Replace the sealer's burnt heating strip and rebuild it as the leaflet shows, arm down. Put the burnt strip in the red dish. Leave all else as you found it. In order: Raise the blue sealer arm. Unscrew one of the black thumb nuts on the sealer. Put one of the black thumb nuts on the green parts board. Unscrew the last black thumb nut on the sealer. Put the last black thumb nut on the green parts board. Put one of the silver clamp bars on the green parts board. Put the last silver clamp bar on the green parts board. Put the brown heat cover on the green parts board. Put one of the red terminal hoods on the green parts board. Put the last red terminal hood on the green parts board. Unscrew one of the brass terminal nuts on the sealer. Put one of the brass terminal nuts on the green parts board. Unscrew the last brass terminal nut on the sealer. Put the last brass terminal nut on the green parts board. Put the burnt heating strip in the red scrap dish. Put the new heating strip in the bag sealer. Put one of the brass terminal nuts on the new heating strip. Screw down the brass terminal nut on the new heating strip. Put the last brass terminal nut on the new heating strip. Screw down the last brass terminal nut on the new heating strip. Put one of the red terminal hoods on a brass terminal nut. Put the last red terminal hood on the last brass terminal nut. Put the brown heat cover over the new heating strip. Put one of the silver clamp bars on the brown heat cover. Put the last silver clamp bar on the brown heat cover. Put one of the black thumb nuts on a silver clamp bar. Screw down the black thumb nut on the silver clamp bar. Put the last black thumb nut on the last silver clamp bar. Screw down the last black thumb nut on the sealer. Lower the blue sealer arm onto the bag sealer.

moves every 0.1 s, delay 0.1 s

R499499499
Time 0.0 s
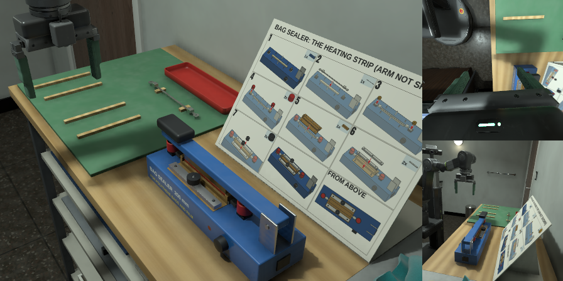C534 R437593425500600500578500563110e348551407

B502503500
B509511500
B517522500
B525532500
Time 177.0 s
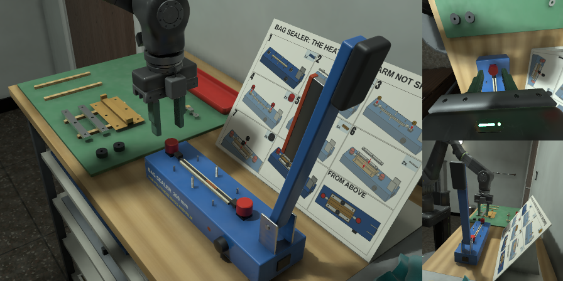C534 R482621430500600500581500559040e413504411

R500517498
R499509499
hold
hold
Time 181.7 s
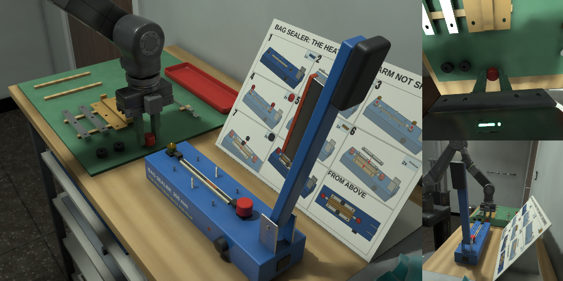C534 R467640454500600500581500559026e412511428

hold
R500501499
R500502499
R500502499
R500502499
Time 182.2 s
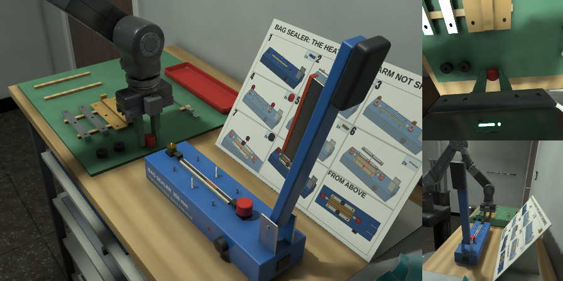C534 R467641454500600500581500559026e412512429

R500502499
R499502499
hold
hold
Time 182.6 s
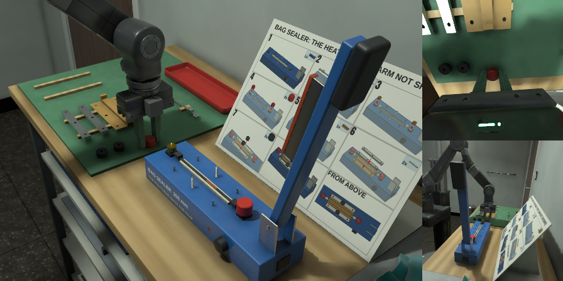C534 R467642454500600500581500559026e413512429

R499500499
R499500499500500500515
R499500499500500500514
hold
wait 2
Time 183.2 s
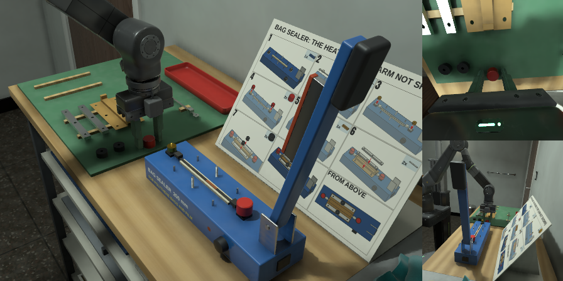C534 R467642454500600499581500559041e413512429

hold
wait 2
R500491499
R499483499
R499477499
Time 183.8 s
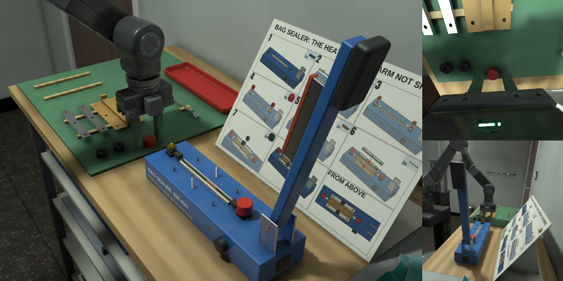C534 R467638454500600500581500559040e411510428

R500474499
R501466499
R502460497
R508460488
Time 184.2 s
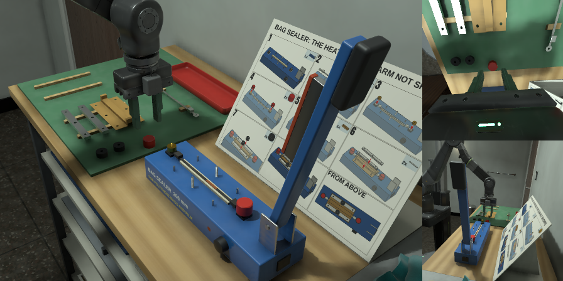C534 R467625454501600500581500559040e405504422

R515467477
R523480467
R527493460
R529500457
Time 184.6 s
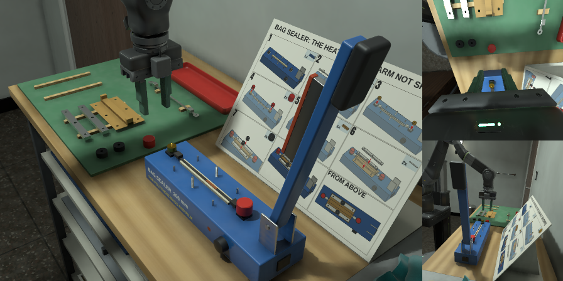C534 R476615441500600500581500559040e406501414

R529501456
R529500456500500500500
R529499456
R529499457
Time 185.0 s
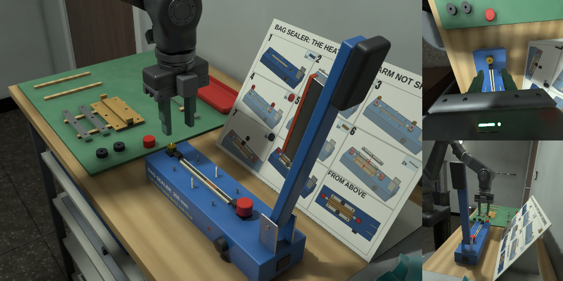C534 R489616422500600500581500559040e414504407

R529499457
R529500457
R529500457
R529500457500500500500
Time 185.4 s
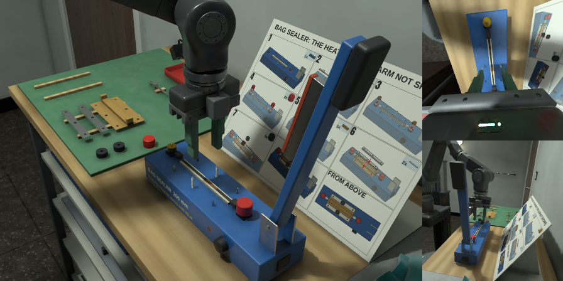C534 R501616404500600500581500559040e423508399

R528501458
R526506461
R523511466
R514519478
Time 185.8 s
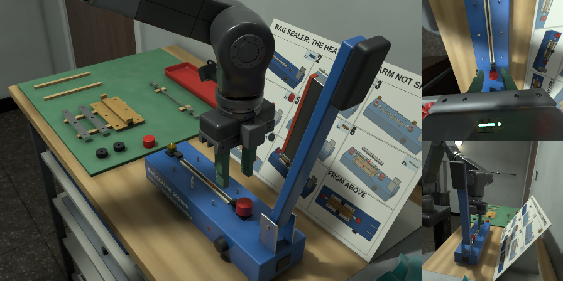C534 R513618387499600500581500559040e432515392

R505525491
R500523499
R500516500
R499508500
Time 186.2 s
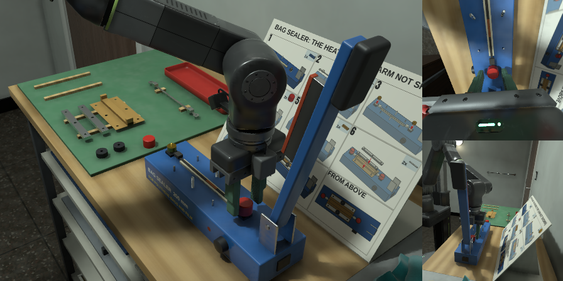C534 R515628385500600500580500559040e437519391

hold
hold
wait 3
R499499501
hold
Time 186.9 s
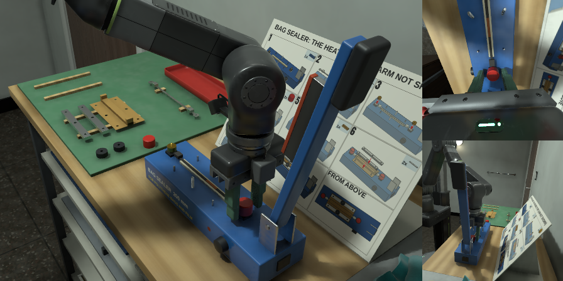C534 R515628385500600500581500559040e437519392

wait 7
R498498500
R498497500500500500460
hold
hold
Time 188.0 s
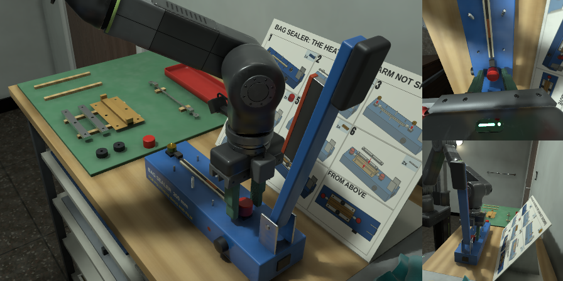C534 R514628385500600500581500559040e436519392

hold
hold
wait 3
R498498500
R498497500
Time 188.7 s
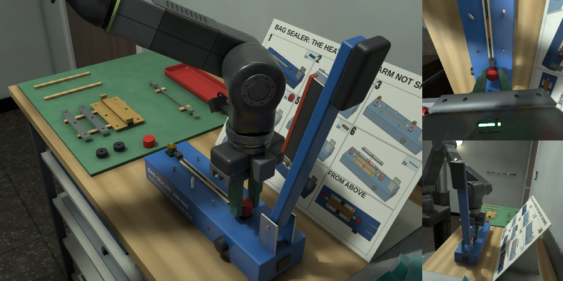C534 R514628385500600500581500559026e436519392

R499496500
R499497500
hold
R499498500
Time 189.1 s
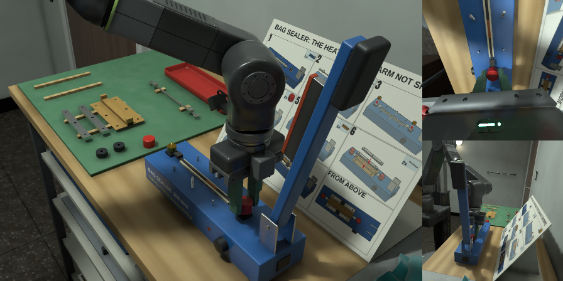C534 R514627385500600500581500559026e436519392

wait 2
R499496500
R499492500
R499490500
R499490500
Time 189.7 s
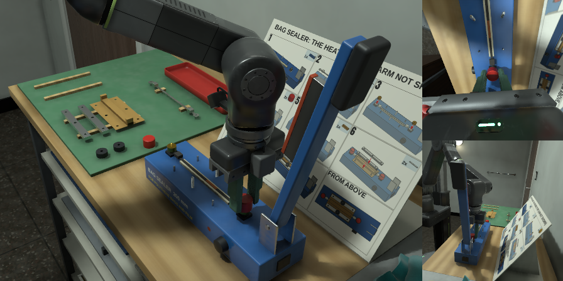C534 R514625385500600500581500559026e435517392

R498487501
R497483504
R491484515
R485488526
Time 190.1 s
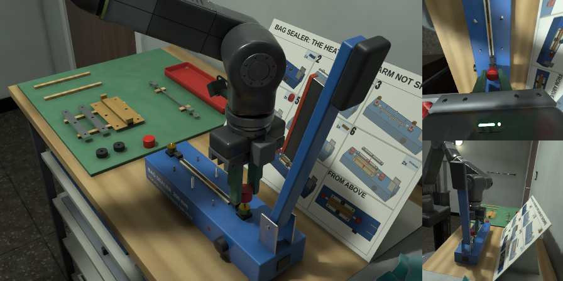C534 R514619387500600500581500559026e432514393

R480493537
R476497542
R474499545
R474499545
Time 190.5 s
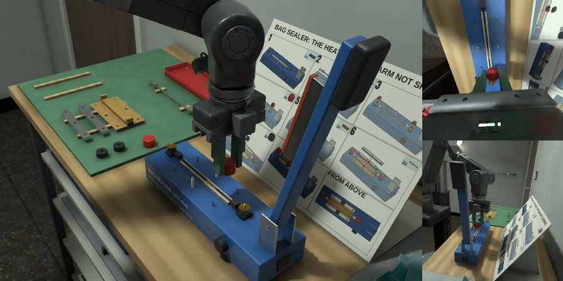C534 R505617403500600500581500559026e425510400

R474499546
R474499546
R475500546
R475500545
